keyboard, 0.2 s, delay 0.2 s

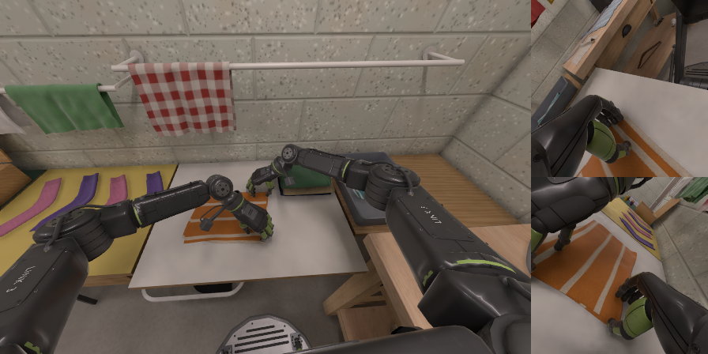R -20 568 467, -5 100 0, -100 -5 0, 40, tips 15 19 124, 21 74 125, 4 74 125, -13 75 121, -27 77 109. L -35 569 291, 2 100 7, -92 -1 39, 39, tips 15 -20 124, 21 -74 125, 4 -74 125, -13 -75 121, -27 -76 109. Base. Head -8 45. Camera 587, 0 71 70, 100 0 0

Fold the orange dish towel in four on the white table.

R> f3 L> a1 f2
